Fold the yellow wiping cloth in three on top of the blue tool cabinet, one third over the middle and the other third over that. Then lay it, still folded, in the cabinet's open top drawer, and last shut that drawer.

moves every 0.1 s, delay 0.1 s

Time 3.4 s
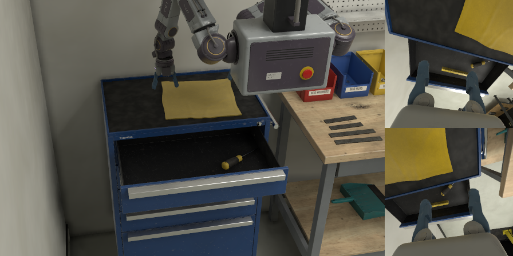C533 R552755740500600500598500519072e599666741 L477753718500600500598500519072e490641701

hold
B502503499
B509510497
B517519495
B525528493
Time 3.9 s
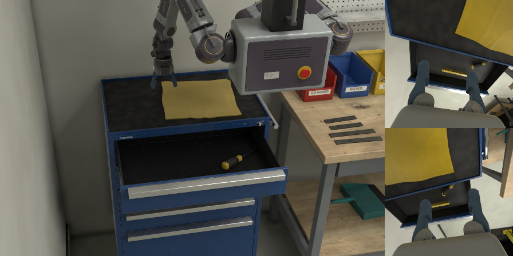C533 R550755741500600500598500519072e597666742 L476754719500600500598500519072e489641703

B532536491
B538542489
B541546488
B542547488
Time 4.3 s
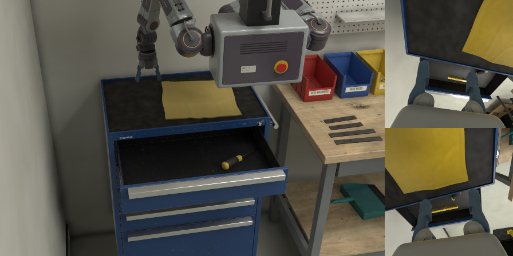C533 R533755754500600500599500516072e582666752 L457754735500600500599500516072e473641715

B542547488
B540544488
B535539489
B529533491
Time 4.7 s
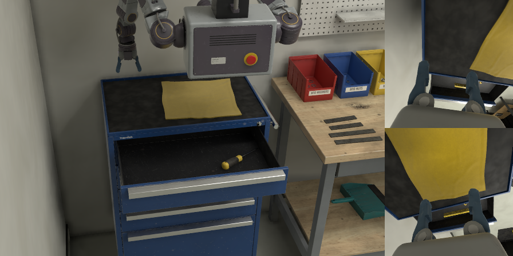C533 R513755770500600500599500512072e562666766 L436753753500600500599500512072e451641733

B523526494
B515517496
B506507498
hold
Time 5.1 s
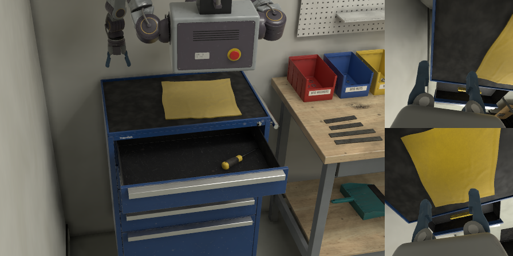C533 R503755778500600500599500510072e551666774 L426753763500600500599500510072e439641744

hold
hold
hold
R508504507500493500495 L510504508500507500495
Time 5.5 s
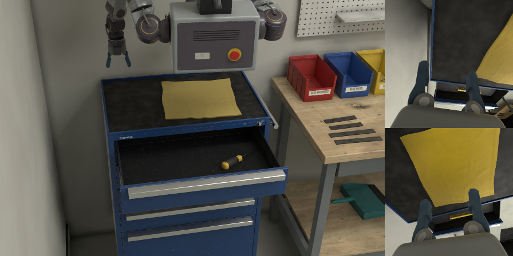C533 R504755777500600500599500510072e551666774 L427753762500600500599500510072e439641744

R516508514500485500491 L520508517500515500491
R523511520500479500500 L528512524500521500500
R524512522500476500486 L531513526500524500488
R525512522500476500500 L531514527500524500500
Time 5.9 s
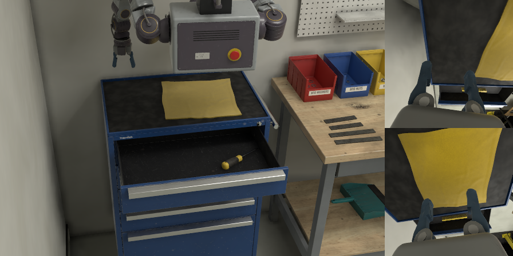C533 R509758782500600500596500527061e553666775 L433756768500600500600500494061e442643748

R525513523500476500495 L532515528500525500494
R525513523500476500500 L532515528500525500500
R525514523500475500495 L531515528500525499495
R525514523500475500500 L531515528500524499500
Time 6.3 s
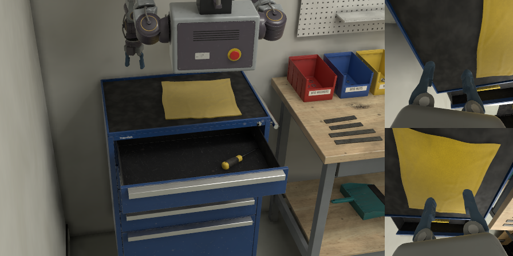C533 R517762789500600500585500553051e558667777 L444761777500600499594500465051e450648756

R525515523501475500495 L531516528501524499494
R524516523501476500500 L530517528501524500500
R524517523500476500496 L529518528501525500496
R523517523500476500500 L529518527500525500500
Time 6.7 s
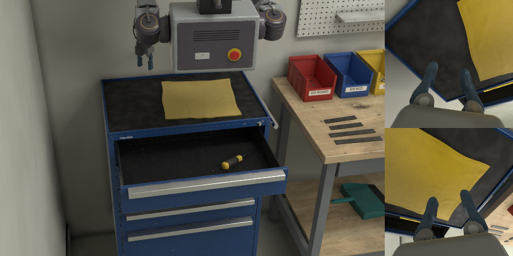C533 R525767797500600500566500575042e561668778 L454767787500600500580500440041e457654762

R523517523500476500500 L529519527500525500500
R522518523501475500500 L529520527501524500500
R522520523501475500500 L527521528501524500500
R521522524501475500500 L526522528501524500500
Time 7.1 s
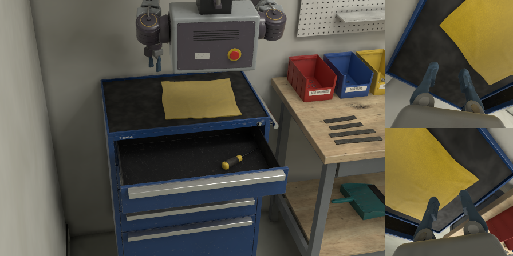C533 R533774805500600500542500591040e562671779 L464773796500600499560500420040e465663766

R520523524500476500500 L524524528501525500500
R518525524500476500500 L522526527501525500500
R515527523501476500500 L519528526500524500500
R512530522501476500500 L515531524500524500500
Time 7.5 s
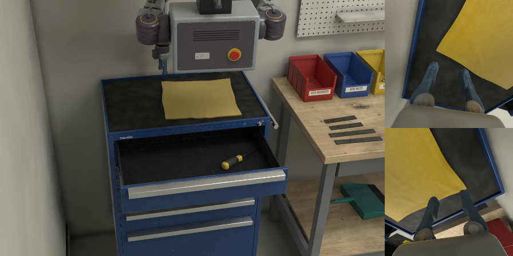C533 R539782813500600499514501599040e562678781 L472782805500600500534500406040e471674769

R508530519501478500500 L510531521501522500500
R504522513501484500500 L505523514501516500500
R501512506
hold
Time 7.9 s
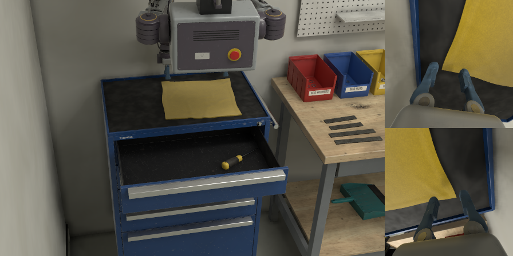C533 R542791819500600500491500600040e560689781 L475791812500600499511499401040e473688770

hold
hold
R501511501 L499510501
R501520503 L499520502
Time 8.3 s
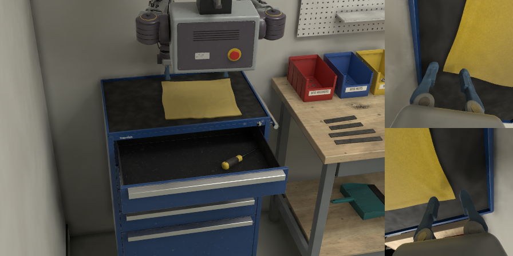C533 R542791819500600500489500599040e559690781 L475791812500600500510500400040e473689770

R501525502 L500525501
R501521501 L500522500
R500514499 L500514499
R500507496500500500490 L500507496501500500490
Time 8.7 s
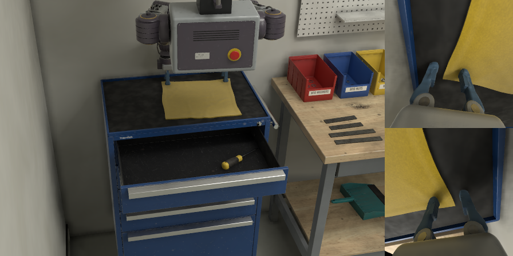C533 R542799820500600500490500599040e559698780 L475799812500600500510500401040e473697770

R500503494 L501504494
R501503492500500500480 L501504492500500500480
R501503492 L501504492
R501503493501500500480 L501504493500500500479
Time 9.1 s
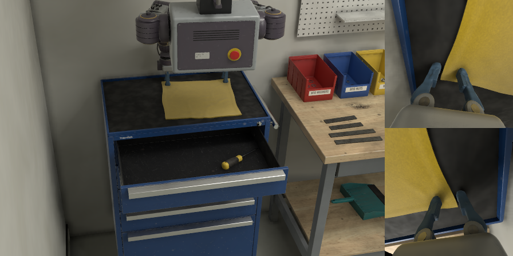C533 R543799818500600500489501599026e559698779 L475799811500600499510499401027e473697770

R501503494 L501503494501500500500
R501502493 L501503493
R500502495500500500495 L500502494501500500495
hold
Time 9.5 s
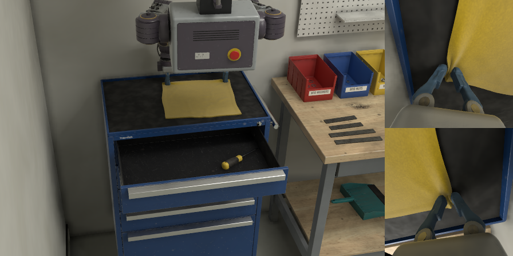C533 R543799817500600501489500599007e559697780 L475799809500600500510500401007e473696770

L500502497
hold
hold
L500502498499500500490
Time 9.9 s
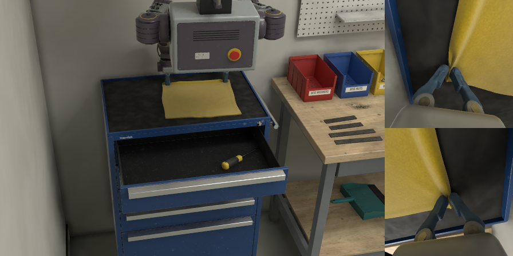C533 R543799816500600500489500599003e559696780 L476799809500600500510500401004e474695770

R500501498500500500490
hold
hold
hold
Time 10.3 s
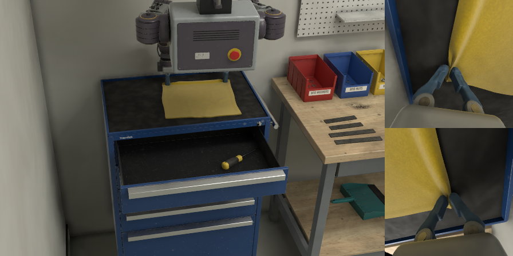C533 R543799816500600500489500599003e559696780 L476799809500600500510500400004e474695770

hold
hold
R501487496501500501500e508483503 L500488495502500500500
R501472491503500501500 L501473491504499500500
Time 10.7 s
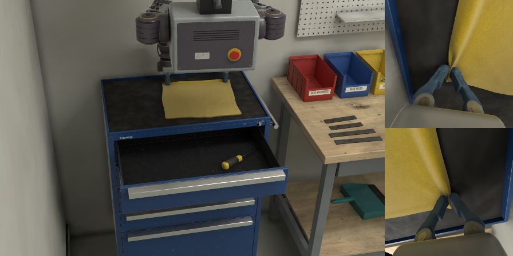C533 R543799816500600500489500599003e559696780 L476799809500600500510500400004e474695770

R503458481509500501500 L502458482509499501500
R503453470514500501500 L502453472514499502500e497433495
R505461455518500501500 L503461456518500502500e486439493
R505473445520500502500 L505473445520501503500e479457494
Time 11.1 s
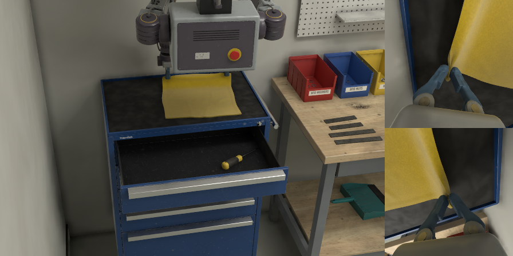C533 R543788811499600510490490599003e563681781 L476788804499600509511509401004e476679769

R507492440521500502500 L507491440521501503500e489485498
R507508439521500502500 L507507441521501503500e495516504
R506524446520500502500 L506523449520501503500e497545509
R504533456519500502500e471558500 L505532458519501502500e499565508
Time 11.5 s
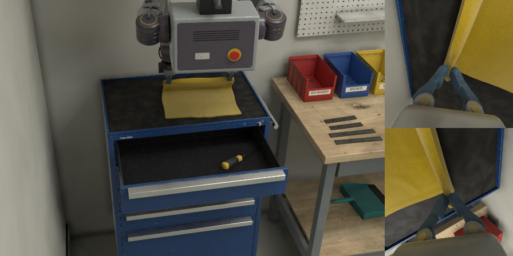C533 R546784790497593535491464593002e562672779 L478784783496594535511535407003e471671769

R502533469514499502500e483559499 L504533470514501501500e496563505
R501528480509499501526e497549499 L503528480509501500525e498550501
R500518490e504531500 L502518490
Re504515501
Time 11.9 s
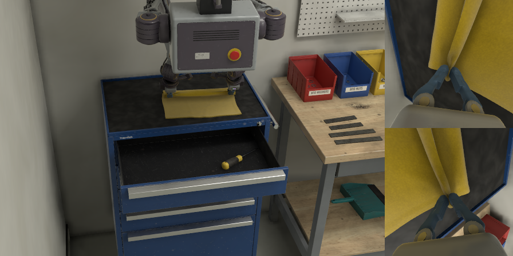C533 R546794780495587549491451587002e555690779 L479795773495587549509549413004e470690771

R500503499 L500503498501500500500
hold
hold
hold
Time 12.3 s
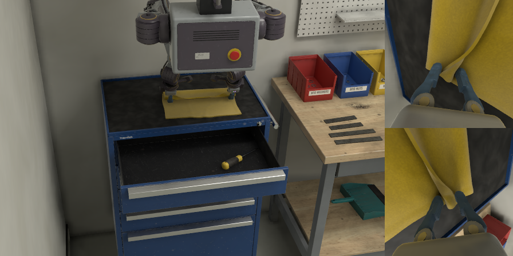C533 R546796779495587550491450586027e556694779 L479796773495587550509550414028e470693771

hold
R501499498499500500500 L500499498499500501500
R501494490495500500500 L501494490495500500500
R502488479491500499505 L502488479491500499505
R503483467486500499500 L503483466486500498500
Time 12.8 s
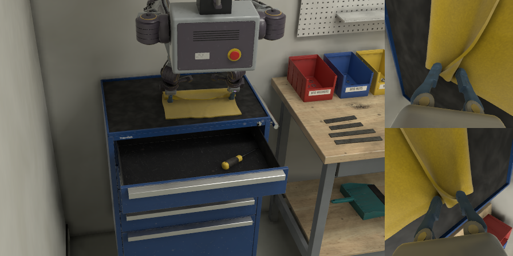C533 R547795777495588547491453588028e557693780 L479795771495588547509547412028e470693771

R503481458483500498507 L504481457483500498508
R503483452480500498500 L504483450480500498500
R503486449479500498500 L504486447479500498500e493488501
R503492447479500498500 L505492445479500498500e494497501
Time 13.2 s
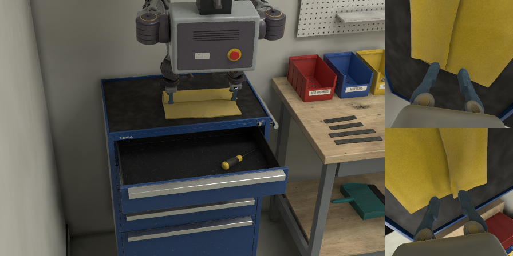C533 R548789763497596529490471595036e557687780 L481789756497596529510529405036e469686771

R503498448480500498504 L505498446480500498504e494506501
R502507453481500498500 L505507452481500498500
R502513462484500498500 L503513461484500499500
R501512476489500499500 L502512475489500499500
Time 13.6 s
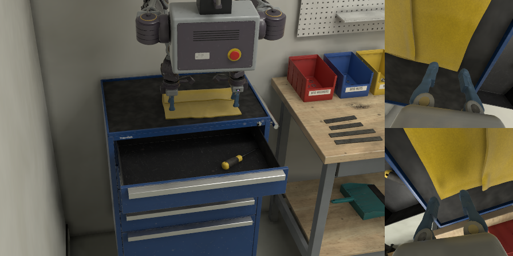C533 R549789747499600507490492599040e558687780 L482789739499600508510508401040e467687771

R501507488
hold
hold
hold
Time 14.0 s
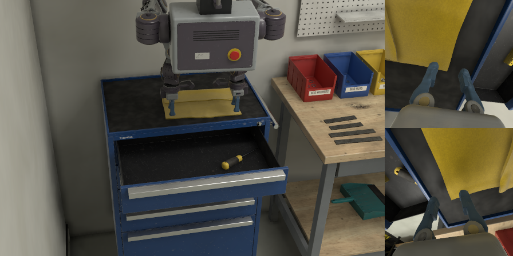C533 R549791743500600501490499599040e559690781 L483791735500600501510501401040e466691771

R501511500 L500511500
R501521501500498500500 L500521500500498500500
R501525501e506523499 L500525499
R501521501 L500521500
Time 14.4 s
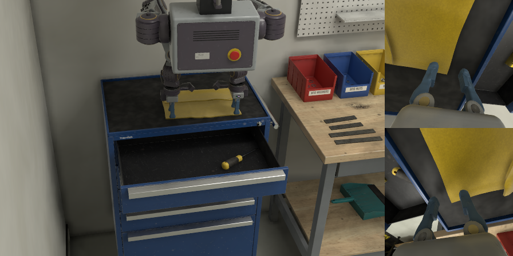C533 R549795743500600500489500599040e560693780 L483795735500600500511500401040e466693771

R500514503 L500513502
R500507504500500500490 L500506504500500500490
R500503506 L499504506
R500503507499500500481 L499503507499500500481
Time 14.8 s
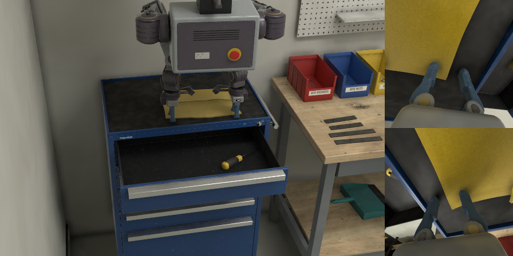C533 R549799743500600501488499599039e561697780 L483799735500600501512501401039e465698770

R500503507 L499503506499500500500
R500503505499500500480 L500503504499500500484
R500503504 L500503504
R499502504499500500493 L500503504499500500492
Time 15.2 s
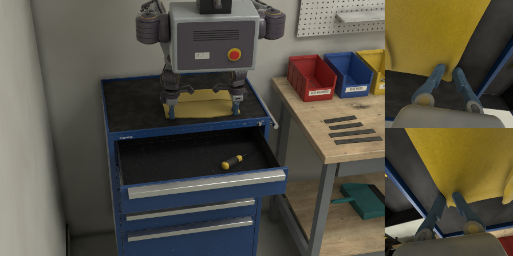C533 R549799746500600501488499599010e562696781 L482799738500600501512501401012e465696770

R499502503500500500495 L500502502499500500495
hold
hold
hold
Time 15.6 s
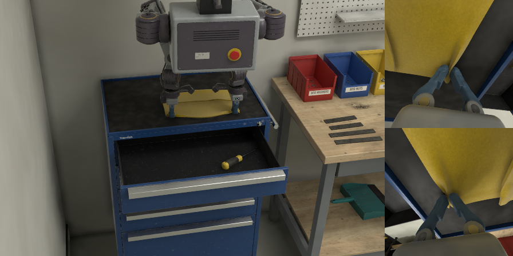C533 R549799747500600501488499599003e562696781 L482799739500600500512501401003e464696771

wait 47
R500487502498500499500 L499488502498500500500
R499473507496500499500 L499473507496500499500
R498459517491500499500 L497459518491500499500e478451500
R497454528485500498500 L497454529485500498500
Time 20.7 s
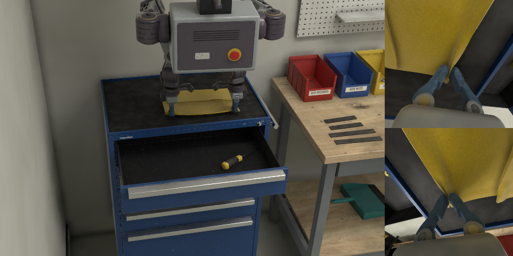C533 R549796748500600499488501599003e563692781 L482796739500600499512499401003e463692771

R495459540481500498500 L496459541481500498500
R493469550478500498500 L495469550479500497500
R493487556478500498500 L494487557478500497500
R493504557478500498500 L493505558478500497500
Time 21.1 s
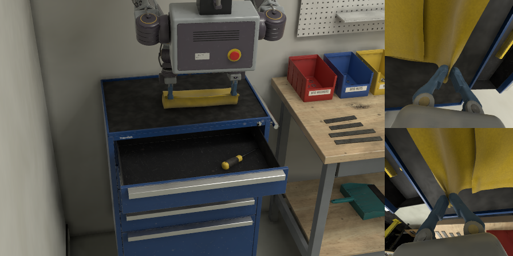C533 R548783759503598480488520597002e571675781 L481783751502598480512480403003e454675769

R494521550479500498500 L494521552479500497500
R495532540481500498500 L495532541481500497500
R497533527487500498500 L497533527487500498500
R498528517492500499527 L498528516492500499525
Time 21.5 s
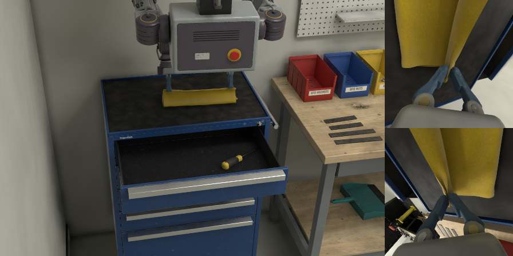C533 R545787777505590456489544589001e567684782 L478787769505590456511456411003e457683771

R498518508 L500518508
hold
hold
hold
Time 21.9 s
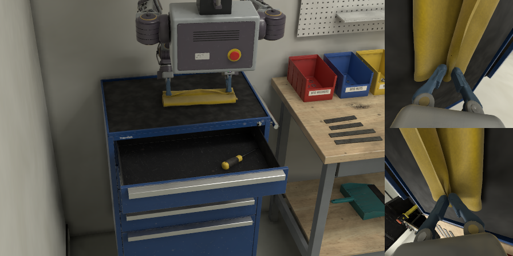C533 R545794781506586450490550586000e562694781 L478794773506586450510449414014e461693771

hold
hold
hold
hold
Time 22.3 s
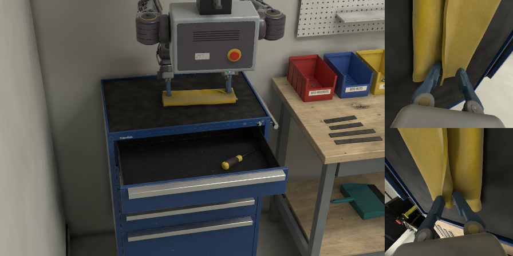C533 R545795781506587450490550586020e562694781 L478795773506587450510450414028e461693771

hold
R500499501500501500504 L499499501500499500504
R500494506501504499500 L499494506500496501500
R500489511501508497505 L498489511500492502505
